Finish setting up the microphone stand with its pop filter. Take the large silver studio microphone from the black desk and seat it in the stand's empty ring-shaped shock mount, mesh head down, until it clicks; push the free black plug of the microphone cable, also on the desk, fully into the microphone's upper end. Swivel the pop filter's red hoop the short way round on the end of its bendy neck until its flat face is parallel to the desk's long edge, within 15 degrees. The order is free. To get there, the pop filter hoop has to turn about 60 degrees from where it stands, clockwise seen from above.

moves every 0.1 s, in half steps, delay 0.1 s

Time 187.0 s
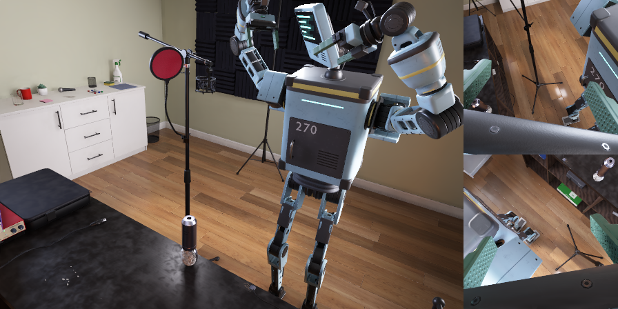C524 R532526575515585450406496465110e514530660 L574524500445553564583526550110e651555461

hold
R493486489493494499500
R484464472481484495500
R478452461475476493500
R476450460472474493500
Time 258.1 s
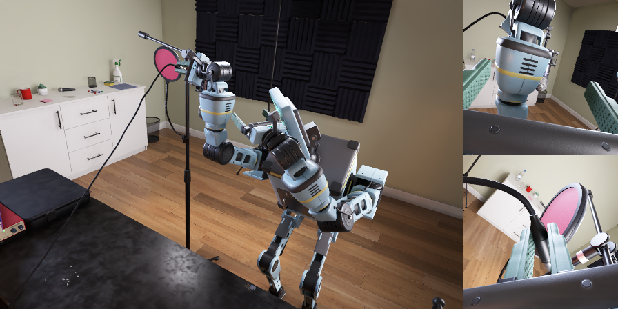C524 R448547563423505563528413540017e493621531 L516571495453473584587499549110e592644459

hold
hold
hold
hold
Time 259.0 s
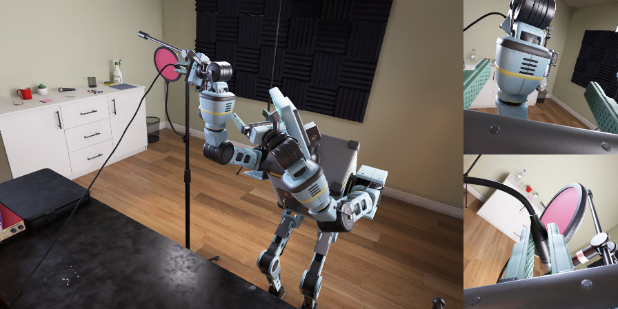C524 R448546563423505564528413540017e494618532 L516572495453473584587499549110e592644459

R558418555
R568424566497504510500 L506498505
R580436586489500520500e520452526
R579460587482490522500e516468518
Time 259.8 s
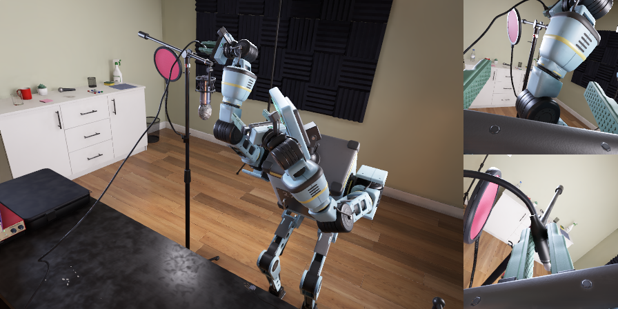C524 R471529588418501557535422552017e503601539 L516572495452473584587499549110e592644459

R517516540470488517500
R503520528469490516500
R498522524469494516500
R495522525469494516500
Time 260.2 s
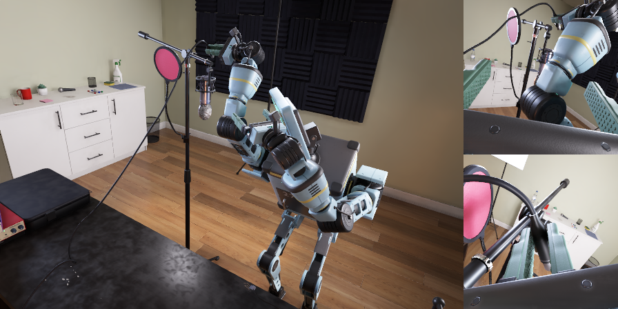C524 R475532597412501548538440570017e505599540 L516572495453473584587499549110e592644459

R494522523469494516500
R492522522468496518500
R492524516468496518500
R490526515468496518500e488512496
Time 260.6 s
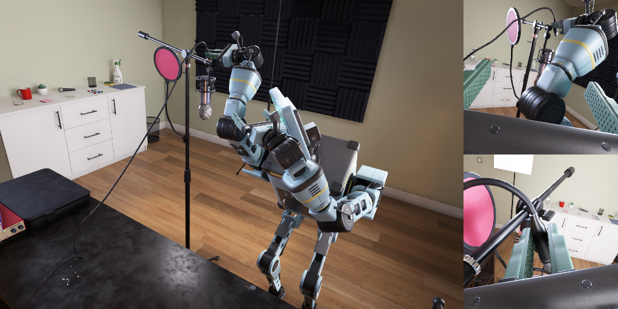C524 R474537602410501544541463584017e504600539 L516572495453473584587499549110e592644459

R490526512470498517500e484516495
R490526510470500517500
R489526507469500519500
R489524507470500517500
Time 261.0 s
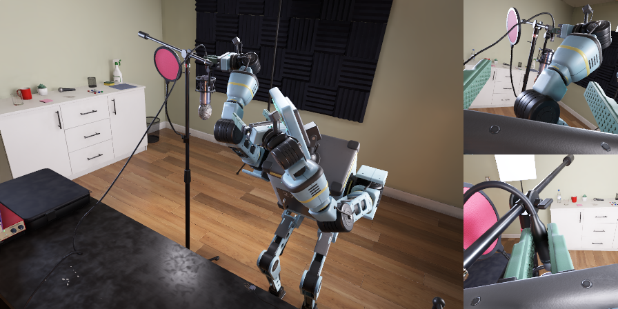C524 R472544605409498542542492590017e501604537 L516572495453473584587499549110e592644459

R493516505481500510500
hold
hold
hold
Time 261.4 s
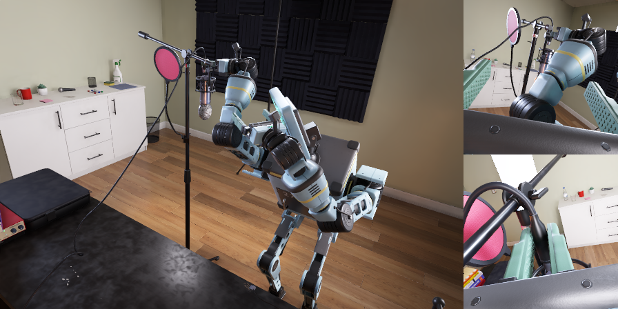C524 R470547606409497542542505591017e501606536 L516572495453473584587499549110e592644459

hold
hold
hold
hold
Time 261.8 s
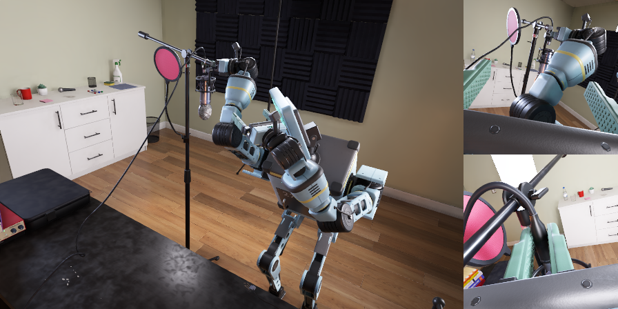C524 R470547606409497542542505591017e501606536 L516572495453473584587499549110e592644459

hold
hold
hold
hold
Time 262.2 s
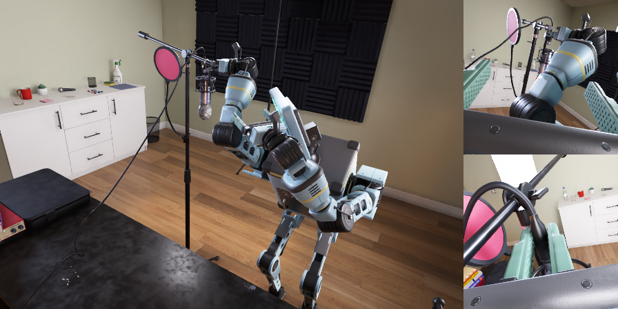C524 R470547606409497542542505591017e501606536 L516572495453473584587499549110e592644459

hold
hold
hold
hold
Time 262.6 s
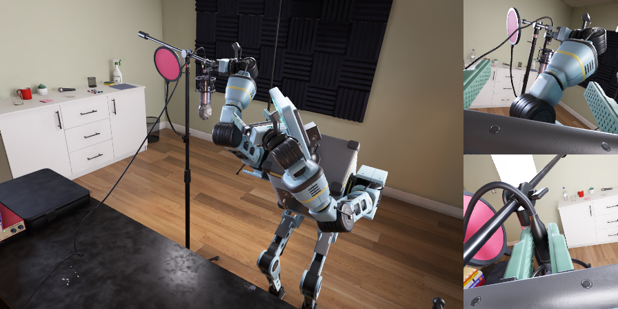C524 R470547606409497542542505591017e501606536 L516572495453473584587499549110e592644459

hold
hold
hold
hold
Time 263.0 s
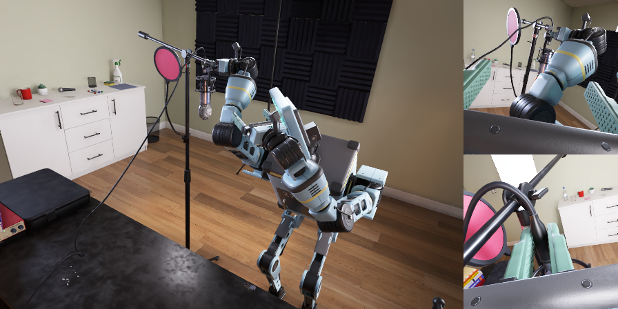C524 R470547606409497542542505591017e501606536 L516572495453473584587499549110e592644459

hold
hold
hold
hold
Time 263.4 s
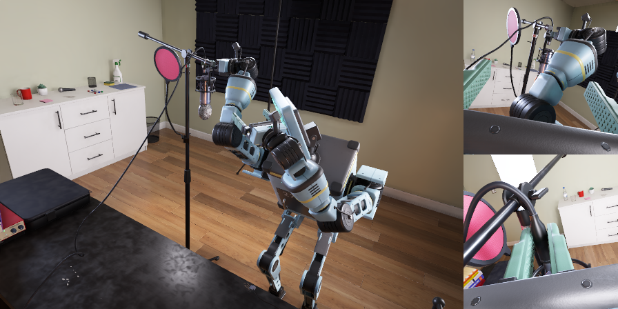C524 R470547606409497542542505591017e501606536 L516572495453473584587499549110e592644459

hold
hold
hold
hold
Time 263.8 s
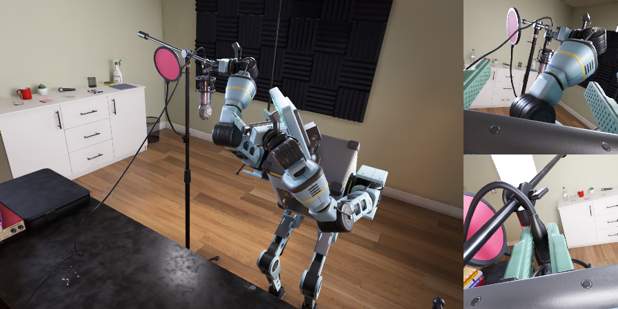C524 R470547606409497542542505591017e501606536 L516572495453473584587499549110e592644459

hold
hold
hold
hold
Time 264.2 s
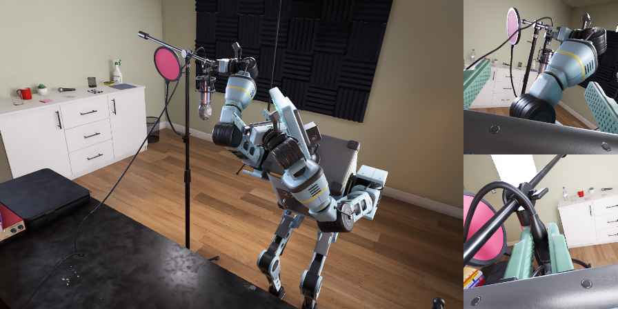C524 R470547606409497542542505591017e501606536 L516572495453473584587499549110e592644459

hold
hold
R503504503
R506506505
R509508505
